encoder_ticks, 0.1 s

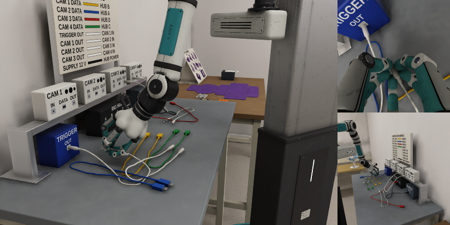R joints -100 73 91 -111 32 -25, 78 625 47, 41 50 -76, -48 -59 -65, 17, tips 0 -16 144, 15 -5 143, 11 12 144, -12 13 144, -14 -4 143. Torso joints 930. Base. Camera -721 848 401, 85 -45 -29, -47 -88 0
912,2874,3078,787,2411,1767,17,0,-16,144,15,-5,143,11,12,144,-12,13,144,-14,-4,143,930,0,0,2048

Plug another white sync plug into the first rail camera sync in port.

912,2811,3098,856,2398,1698,1,0,-14,142,12,-3,140,6,8,140,-6,9,141,-11,-4,140,930,0,0,2048
